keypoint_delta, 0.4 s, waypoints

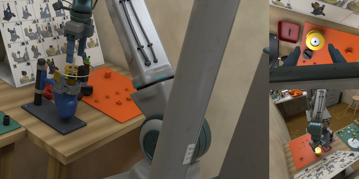R -110 453 1157, 0 100 0, 32 0 95, 72. Camera 564, 8 42 90, 98 -19 0

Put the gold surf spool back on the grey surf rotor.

R500518503500500502498499503
